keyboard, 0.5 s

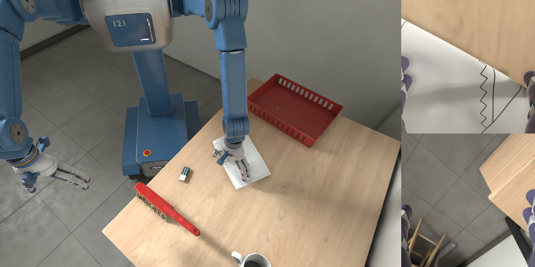R -417 601 275, 0 100 -2, 99 0 13, 126, tips 0 -75 146, 12 74 147, -12 74 147. L 98 765 431, 1 100 -1, -75 1 66, 126, tips 0 75 146, 12 -74 146, -12 -75 146. Camera 799, -1 80 61, 100 2 0

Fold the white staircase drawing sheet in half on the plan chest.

L> d3 r19 w3 x27 thumb 0 -16 1 index 0 20 0 middle 0 21 1
